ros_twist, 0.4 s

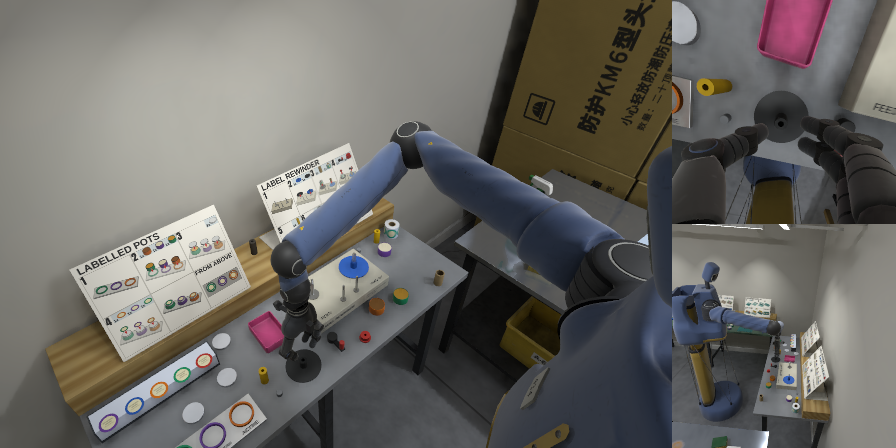R 684 -193 91, -1 0 -100, -18 -98 0, 40, tips 0 -32 177, 15 31 178, -15 30 178. Base. Camera 279 354 1155, 36 -67 -66, -88 -47 0

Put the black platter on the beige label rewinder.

twist: {linear: {x: -0.009, y: 0.020, z: -0.024}, angular: {x: 0.00, y: 0.00, z: 0.00}}
gripper: {position: 0.040}
thumb: {thumb_x: 0.000, thumb_y: 0.000, thumb_z: 0.000}
index: {index_x: 0.000, index_y: 0.000, index_z: 0.000}
middle: {middle_x: 0.000, middle_y: 0.000, middle_z: 0.000}
cmd_vel: {linear: {x: 0.000, y: 0.000}, angular: {z: 0.000}}
